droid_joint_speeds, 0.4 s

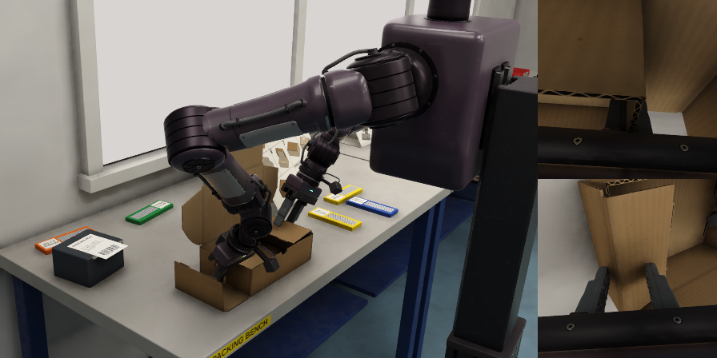R joints 37 57 -69 107 -42 -17 124, 435 -134 80, 25 44 -86, 8 88 47, 40. L joints 71 30 -122 97 -28 -45 136, 469 94 19, 50 -5 -86, 10 99 0, 2. Torso joints 900. Base. Camera -269 1089 737, 49 -79 -36, -84 -54 4

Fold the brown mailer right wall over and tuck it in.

[0.23, -0.44, -0.12, -0.13, -0.64, -0.70, 0.36, 0.64, 0.00, 0.00, 0.00, 0.00, 0.00, 0.00, 0.00, 1.00, 0.000, 0.000, 0.000, 0.000]
